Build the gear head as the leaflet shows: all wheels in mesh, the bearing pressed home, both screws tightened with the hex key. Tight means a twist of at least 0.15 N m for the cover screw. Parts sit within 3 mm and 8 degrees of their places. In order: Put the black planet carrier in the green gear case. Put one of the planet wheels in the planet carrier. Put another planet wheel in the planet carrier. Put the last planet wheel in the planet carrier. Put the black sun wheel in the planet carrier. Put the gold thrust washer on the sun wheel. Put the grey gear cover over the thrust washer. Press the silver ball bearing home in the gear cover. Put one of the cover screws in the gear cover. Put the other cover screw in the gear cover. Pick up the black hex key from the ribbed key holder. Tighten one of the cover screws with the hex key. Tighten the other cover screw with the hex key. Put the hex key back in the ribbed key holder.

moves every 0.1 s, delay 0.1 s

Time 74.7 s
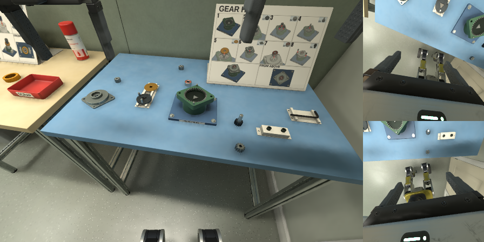C548 R536518299500600500600500500110e598496286 L452533319500600500600500500110e396510287

hold
B504500495
B514500482
B528499466
B540498451
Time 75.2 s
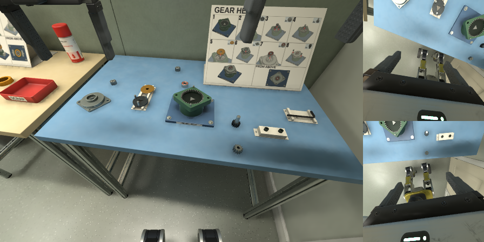C548 R536517299500600500600500500110e598496287 L452533319500600501600500500110e397510287

R502501502 L502501503 B548498441
B552497436
B551497436
B546497442
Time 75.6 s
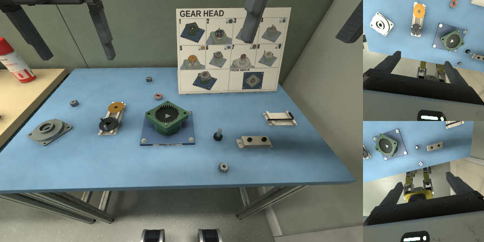C548 R536518299500600500600500500110e598496285 L453533319500600500600500500110e397510287

B538498452
B527499466
B514500482
R499499498 L499499498
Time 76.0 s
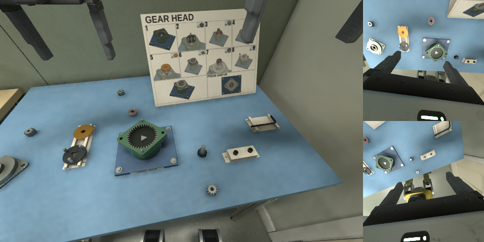C549 R536518299500600500600500500110e598496285 L452533319500600500600500500110e397510286

R498499498 L498499497
hold
hold
hold
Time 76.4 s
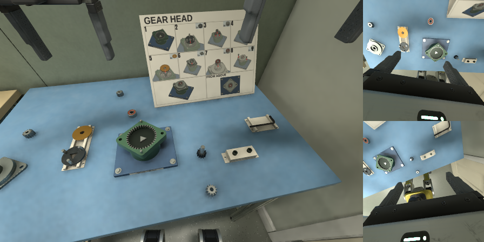C548 R536518299500600500600500500110e598496286 L452533319500600500600500500110e396510287

hold
L499501500500501500483
L497507498500503500500e495500495
L493515496500507500468e489499489
L486525492500513500500e482501481
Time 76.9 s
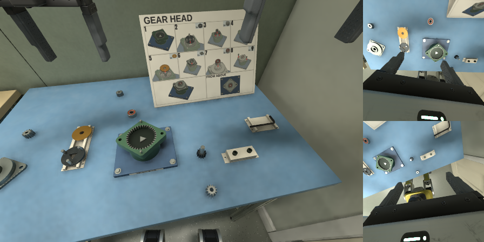C548 R536517299500600500600500500110e598496286 L451535318500600500600500497079e394510284

L481534489500518500482e476505475
L477540487500520500500e475513474
L476542487500521500483
L477543487500522500500
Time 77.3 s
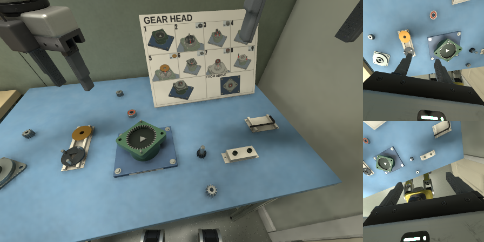C548 R536517299500600500600500500110e598496286 L441553313500600500594500465041e383515273

L477542488500522500489
L478542488500522500500
L479542487500521500500
L483537489500516500500
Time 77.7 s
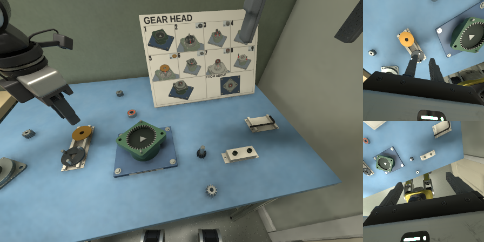C548 R536517299500600500600500500110e598496286 L432570308500600500579500439030e376525262

L488530492500511500500
L494520495500506500500
L498511497
L499505499
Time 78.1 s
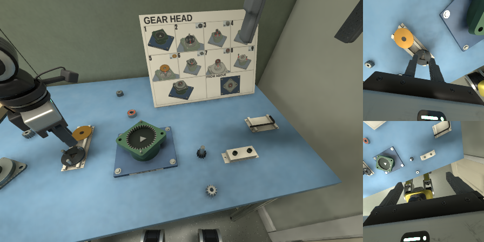C548 R536517299500600500600500500110e598496286 L428582305501600501570500428030e374528257

L500502500
hold
L500500500
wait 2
L500504499
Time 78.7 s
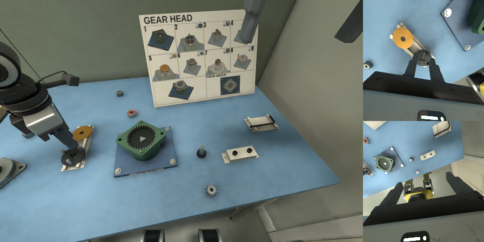C548 R536517299500600500600500500110e598496286 L427583305500600500570500429030e374528256

L500509498500499500500
L500513498
L500516498500499501500
L501515499
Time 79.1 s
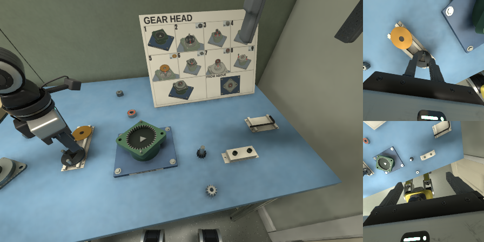C548 R536517299500600500600500500110e598496286 L427588304500600501571501430030e374530256

L501513500
L500508501
L500504500
L500502500
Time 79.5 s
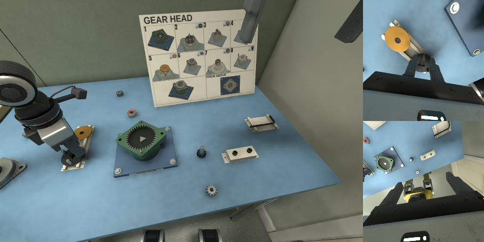C548 R536517299500600500600500500110e598496286 L428592304500600500571501430030e374531257

hold
hold
L500499500500500500470
hold
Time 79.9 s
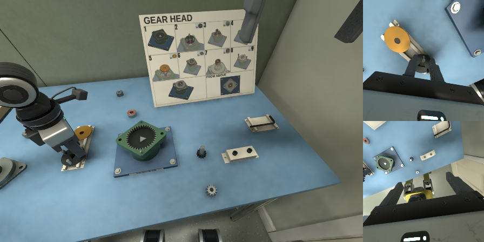C548 R536517299500600500600500500110e598496286 L428592304500600500571501430010e374531257

hold
hold
L500500500
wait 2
L500496500
L501491499
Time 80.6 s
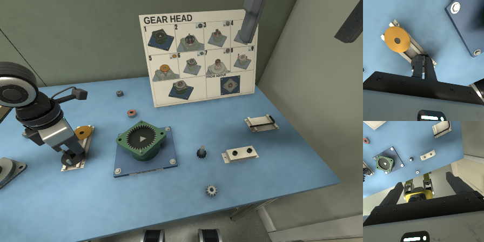C548 R536517299500600500600500500110e598496286 L428591304500600501571501430007e374530257

Re500500500 L505483500500501500500e501492503
L511477501499504500500
L521472502499509500500
L531470502500513500500
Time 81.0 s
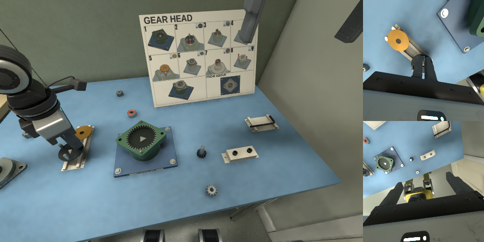C548 R536517299500600500600500500110e598496286 L435580304500600500564500423007e376527261

L540473503500515500500
L545479504500516500500
L548486505500517500500
L550492506500517499500e534489541
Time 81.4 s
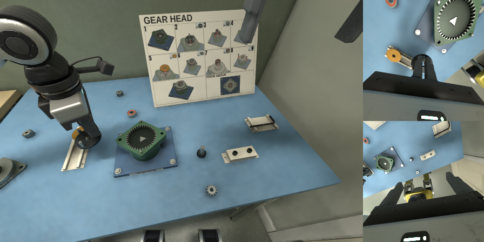C548 R536517299500600500600500500110e598496286 L455572306499600500542500409007e386522279

L551495507500516499500e538490539
L550497505500515499500e540493535
L541501504500513500500
L531504503500510500500
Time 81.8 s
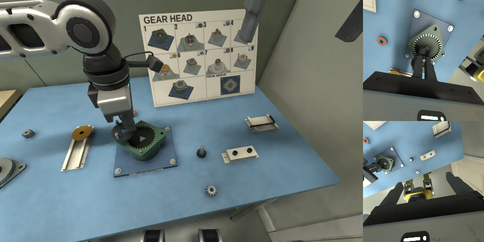C548 R536517299500600500600500500110e598496286 L473571308499600500524500403007e403519294

L518506501500506499500
L507505500
L501503500
L500502500
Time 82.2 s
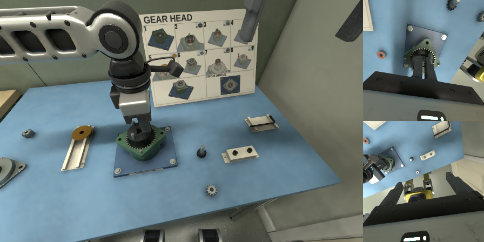C548 R536517299500600500600500500110e598496286 L478573309500600500518500402007e407520297

hold
L500500500
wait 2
L500500500500501500500
L501502499500502500500
L501504498500502500500
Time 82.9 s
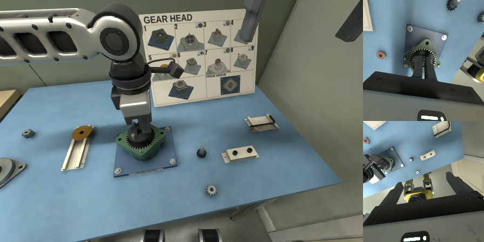C548 R536517299500600500600500500110e598496286 L478574309500600500517500401007e407520297

L500505499
L500505500
L500505500
L500505499
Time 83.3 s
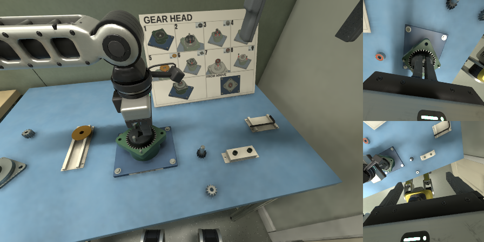C548 R536517299500600500600500500110e598496286 L478576308500600500516500401007e407522297

L500505499
L501505500
L501505500
L500505500
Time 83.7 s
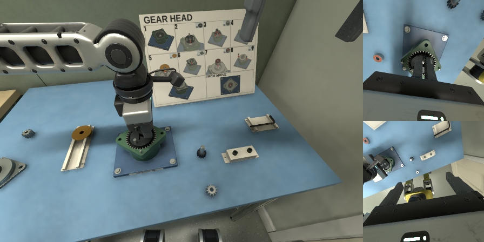C548 R536517299500600500600500500110e598496286 L479579308500600500516500401007e408523298

L499505499
L500505499
L500505500
L501503500
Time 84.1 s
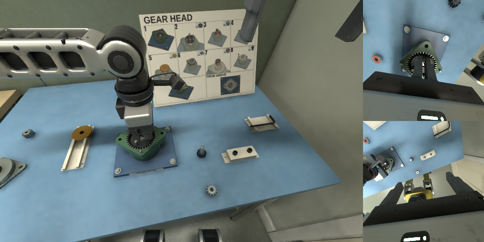C548 R536517299500600500600500500110e598496286 L479581308500600500516500401007e408524298

L500500500500500500500
L500499499
hold
hold
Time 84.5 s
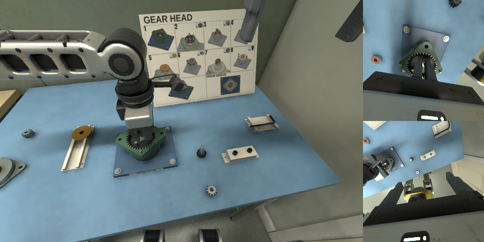C548 R536517299500600500600500500110e598496286 L479581308500600500516500401007e407524298

hold
hold
L500500499499500500514
L500500499499500500506
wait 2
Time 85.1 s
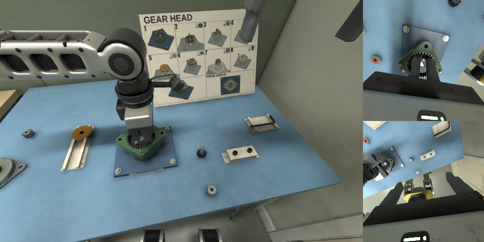C548 R536517299500600500600500500110e598496286 L479581308500600500516500401013e407524298

hold
hold
L501495501
L500490502500500500512
L497485505501498500500
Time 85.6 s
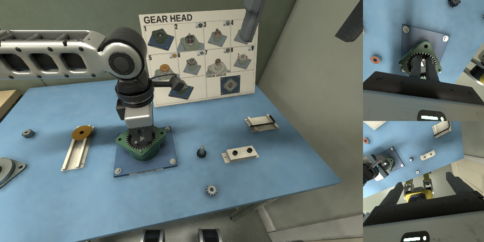C548 R536517299500600500600500500110e598496286 L479579308500600500516499401025e408523298

L492484510500495500515
L485489522500491500500
L479496535500486500508
L473500541500483500500
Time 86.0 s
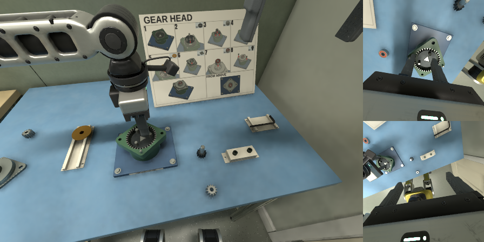C548 R536517299500600500600500500110e598496286 L474574316500600500527500404048e404522296

L471501543500481501500
L471503546500480501500
L472506547500481500500e501501501
L472509546501481500500e504501503
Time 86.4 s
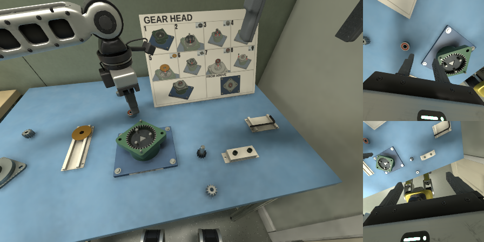C548 R536517299500600500600500500110e598495286 L461575335500600499554499416048e403523295

L473510545501481501500
L472513543501481501500
L471515541501481500500
L472516540501481500500
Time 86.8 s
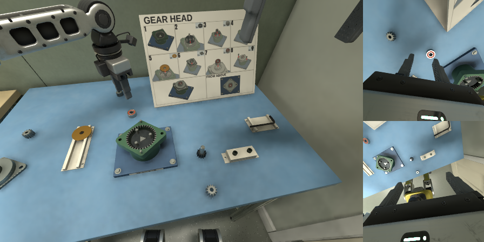C548 R536517299500600500600500500110e598496286 L447581357500600499578499438048e407526298

L474514539501482500500
L479513532501485500500
L485512524501490501500
L492510514501495501500
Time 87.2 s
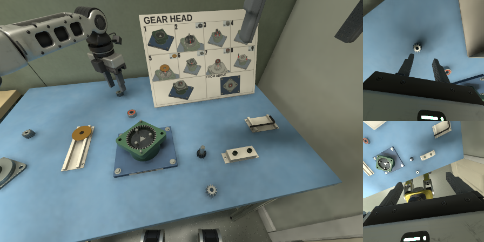C548 R536517299500600500600500500110e598496286 L438586370501600499590499456048e417530302

L498508506
L500505502
L501503501
L501501500500500500500
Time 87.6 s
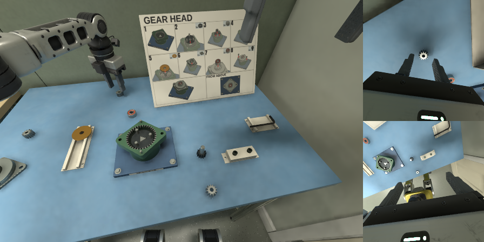C548 R536517299500600500600500500110e598496286 L436589373500600500591500458048e419531303

hold
L500500500
hold
L500501500
L500504501
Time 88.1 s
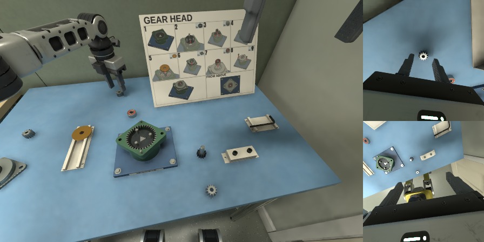C548 R536517299500600500600500500110e598496286 L437590373500600500591500458048e419531303

L501509501
L501512502
L501512502
L501509501
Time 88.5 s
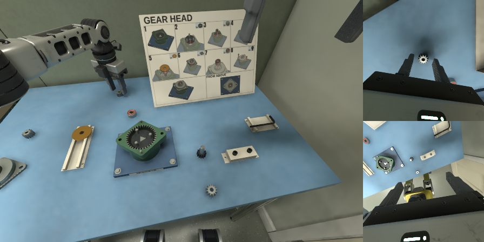C548 R536517299500600500600500500110e598496286 L437595373500600500591500458048e420534304

L500505500
hold
hold
L500500500500500500460
L500500500500500500460
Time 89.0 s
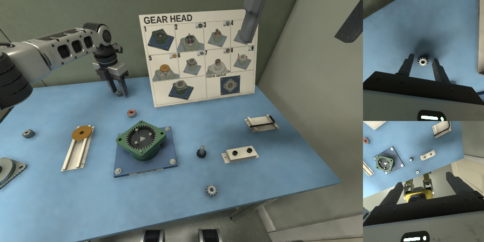C548 R536517299500600500600500500110e598496286 L437596373500600500591500458048e420534304

L500500500500500500460
L500500500500500500490
L500500500500500500490
L500500500500500500490
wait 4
L500496500
L501491499
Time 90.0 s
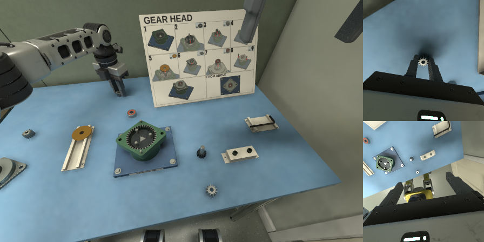C548 R536517299500600500600500500110e598496286 L437595373500600500591500458026e420534304

L503484495500499500500e491488496
L506480488500498500500
L512479475500497500500
L518482463499495500500
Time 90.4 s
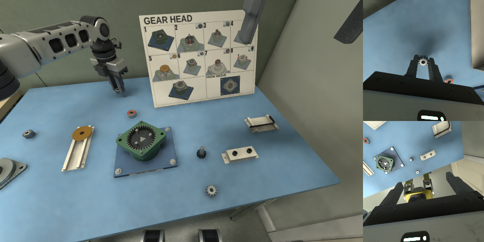C548 R536518299500600500600500500110e598496286 L440588367500600501592501461026e413529301

L521484457499494500500
L523486456500493499500e477490486
L523484454499493499500
L523483452499494499500
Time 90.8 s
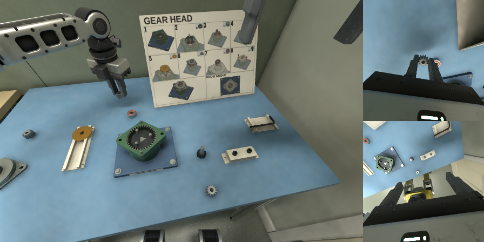C548 R536518299500600500600500500110e598496286 L450580348500600501595500470026e402525294

L523483452499494500500
L525485453499493500500
L526489453499493500500e497491496
L526492453499493500500e500491499
